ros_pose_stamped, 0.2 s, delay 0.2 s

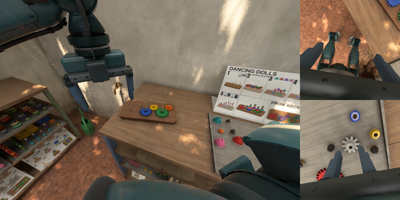R 10 -712 66, 0 0 -100, -76 -65 0, 36. L 352 -14 311, 0 0 -100, 0 -100 0, 110. Base. Camera 109 -33 483, 72 -30 -62, -39 -92 0
right_pose: {position: {x: 0.0099, y: -0.7120, z: 0.0662}, orientation: {x: -0.907, y: 0.421, z: -0.001, w: 0.001}}
right_gripper: {position: 0.0356}
left_pose: {position: {x: 0.3521, y: -0.0142, z: 0.3115}, orientation: {x: 1.000, y: 0.000, z: 0.000, w: 0.000}}
left_gripper: {position: 0.1100}
base: {forward: 0.0000, left: 0.0000, turn_left: 0.000}

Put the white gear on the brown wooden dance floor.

right_pose: {position: {x: 0.0106, y: -0.7127, z: 0.0379}, orientation: {x: -0.907, y: 0.421, z: -0.002, w: -0.001}}
